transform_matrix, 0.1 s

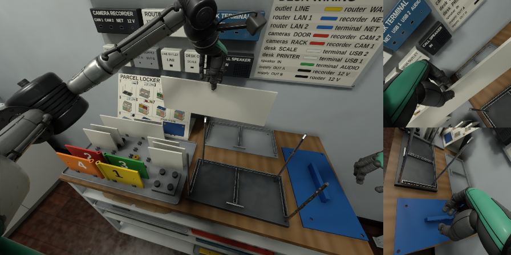R 448 -399 192, 0 0 -100, 50 87 0, 25, tips 15 27 124, 21 67 126, 4 67 125, -12 67 122, -27 70 109. L 530 74 397, 2 0 -100, -99 16 -2, 1, tips 16 -39 125, 22 -55 126, 5 -54 125, -13 -51 122, -28 -50 109. Base. Head 15 40. Camera 97 23 613, 72 20 -67, 27 -96 -1
right matrix: -0.866 0.500 -0.001 0.448 0.500 0.866 -0.003 -0.399 0.000 -0.004 -1.000 0.192; gripper: 0.025; thumb: 0.015 0.027 0.124; index: 0.021 0.067 0.126; middle: 0.004 0.067 0.125; ring: -0.012 0.067 0.122; little: -0.027 0.070 0.109
left matrix: -0.163 -0.986 0.015 0.530 -0.987 0.163 0.000 0.074 -0.002 -0.015 -1.000 0.397; gripper: 0.001; thumb: 0.016 -0.039 0.125; index: 0.022 -0.055 0.126; middle: 0.005 -0.054 0.125; ring: -0.013 -0.051 0.122; little: -0.028 -0.050 0.109
base: 0.000 0.000 0.000
head: 0.269 0.698

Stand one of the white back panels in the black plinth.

right matrix: -0.866 0.500 -0.001 0.449 0.500 0.866 -0.002 -0.400 0.000 -0.003 -1.000 0.192; gripper: 0.024; middle: 0.004 0.067 0.126
left matrix: -0.164 -0.986 0.017 0.528 -0.986 0.164 -0.002 0.020 -0.001 -0.017 -1.000 0.413; gripper: 0.000; thumb: 0.015 -0.058 0.117; index: 0.020 -0.043 0.121; middle: 0.005 -0.052 0.124; ring: -0.012 -0.048 0.121
